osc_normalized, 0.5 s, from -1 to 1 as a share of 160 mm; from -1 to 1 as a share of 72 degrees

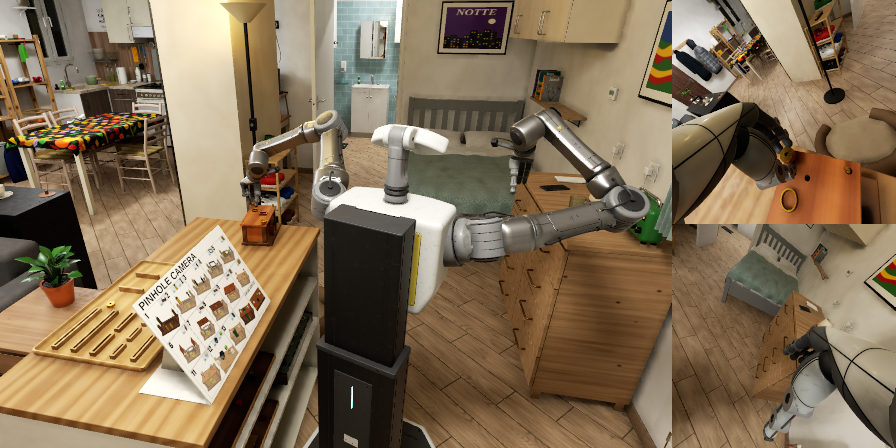R 546 -238 327, 0 0 -100, 100 0 0, 104, tips 9 -10 133, 25 112 135, 7 113 135, -11 113 131. L 375 775 119, 1 -1 -100, -39 -92 1, 25, tips 15 -31 134, 26 -72 135, 7 -72 135, -11 -45 62. Base. Camera -930 -368 808, 79 44 -42, 49 -87 0

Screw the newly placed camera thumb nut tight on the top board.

[0.003, -0.003, -0.002, 0.000, 0.000, 0.000, -1.00, 0.000, 0.000, 0.000, 0.000, 0.000, 0.000, 0.000, 0.000, 0.000, 0.000, 0.000, 0.000, 0.013, -0.001, 0.008, -0.001, -0.001, 0.584, 0.49, -0.002, 0.015, 0.000, -0.008, 0.000, -0.003, 0.000, -0.006, 0.004, 0.000, 0.008, 0.041, 0.000, 0.000, 0.000]
